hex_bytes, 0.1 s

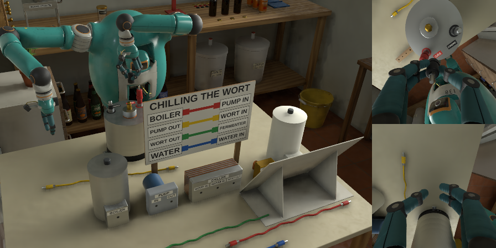R -524 905 1326, 0 100 0, -49 0 87, 21, tips 0 -20 146, 12 19 147, -12 18 146. L -220 757 1524, 3 100 4, -96 2 28, 16, tips 0 16 145, 12 -16 146, -12 -17 146. Base. Camera 1877, 1 55 84, 100 -2 0

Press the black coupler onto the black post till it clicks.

800800800800800800D4E8008008008008008008008008008DE8B7854800800800FDD800800800800800800800800800800800800
